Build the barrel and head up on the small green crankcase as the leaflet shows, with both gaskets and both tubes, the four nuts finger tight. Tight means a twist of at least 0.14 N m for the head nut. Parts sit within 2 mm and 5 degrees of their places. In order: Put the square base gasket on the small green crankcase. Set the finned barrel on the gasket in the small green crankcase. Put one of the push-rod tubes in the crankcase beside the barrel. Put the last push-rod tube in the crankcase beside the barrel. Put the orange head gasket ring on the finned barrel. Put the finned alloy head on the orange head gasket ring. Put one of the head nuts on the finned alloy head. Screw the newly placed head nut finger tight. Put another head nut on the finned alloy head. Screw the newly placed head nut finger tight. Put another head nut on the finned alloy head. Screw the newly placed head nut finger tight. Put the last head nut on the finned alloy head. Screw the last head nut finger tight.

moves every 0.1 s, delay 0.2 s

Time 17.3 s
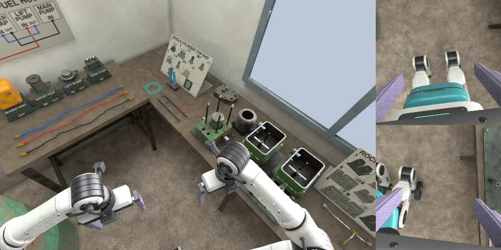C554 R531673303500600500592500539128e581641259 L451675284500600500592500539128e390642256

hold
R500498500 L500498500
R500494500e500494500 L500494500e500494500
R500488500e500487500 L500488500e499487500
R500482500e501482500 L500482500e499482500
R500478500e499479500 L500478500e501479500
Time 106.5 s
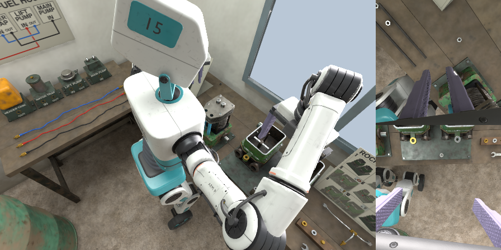C554 R571631318500600500549500413128e533599264 L513694468500600500597500526028e445630501

L474519524501481501500
L474519522501482500500
L473519521501482500500
L473520520500481500500
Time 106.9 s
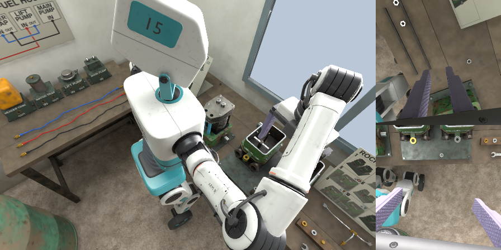C554 R571631318500600500549500413128e533599264 L502703479500600500585500552028e430641500

L473521519500481500500
L472521519500481501500
L472521518501482501500e473522482
L473522517501482501500e472524480
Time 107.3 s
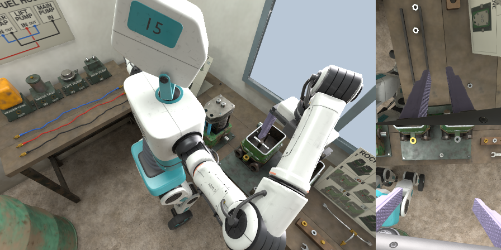C554 R571631318500600500549500413128e533599264 L491710486501600499570500572028e415651493

L473523516501481500500e475520478
L473524516500481500500e477515478
L473525515500481500500e479513478
L475526514501481500500e480512478
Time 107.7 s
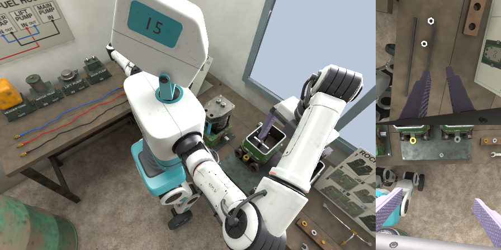C554 R571631318500600500549500413128e533599264 L479721494500600500546500589028e403660484

L475527513501482501500e483510480
L476529512500482501500e486509482
L478531511500481500500
L481532510501481500500
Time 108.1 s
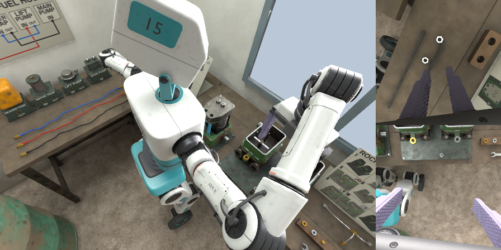C554 R571631318500600500549500413128e533599264 L468732500500600500520500598028e396665475

L484533508501482500500
L488531506500484500500e498498498
L492527504500486500500e501489505
L496521502501489500500e503487508
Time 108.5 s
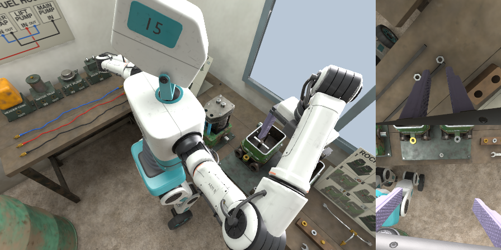C554 R571631318500600500549500413128e533599264 L460748504500600499489501599028e394665472

L499515501501493500500e503491507
L500508500500496500500
L500502500
hold
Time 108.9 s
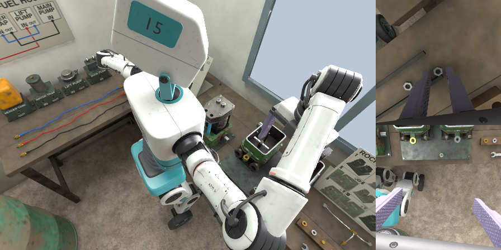C554 R571631318500600500549500413128e533599264 L459755504500600500477500597028e395661475

hold
L500505500
L500511499500499500500e503496505
L500513499e505493508
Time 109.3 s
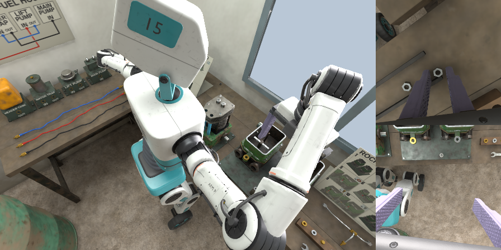C554 R571631318500600500549500413128e533599264 L459756504500600500477500597028e395661475

L500512500e506492509
L500508500
hold
hold
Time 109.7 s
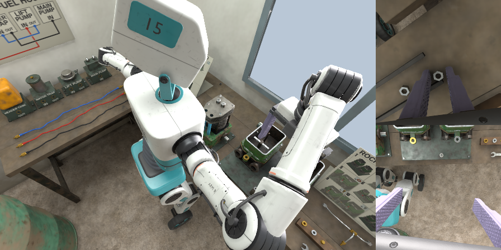C554 R571631318500600500549500413128e533599264 L458761504499600500476500597028e398658478

hold
L500500500500500500472
hold
hold
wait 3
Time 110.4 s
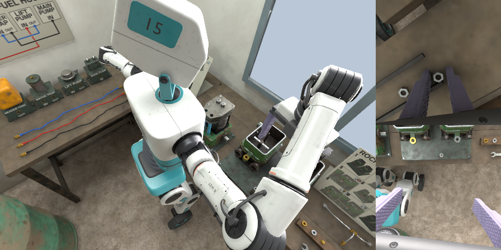C554 R571631318500600500549500413128e533599264 L458761504500600500476500597016e398658478

hold
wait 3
L501489499500498500500e497495498
L503476498500494500500e495492496
L510466493500490500500e496488498
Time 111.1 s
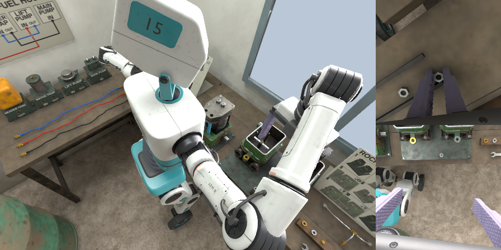C554 R571631318500600500549500413128e533599264 L459759504500600500474500597016e397658478

L518460487500487500500e499489501
L525460482500485500500e504495505
L528462479499485500500e509502509
L531464477499485500500
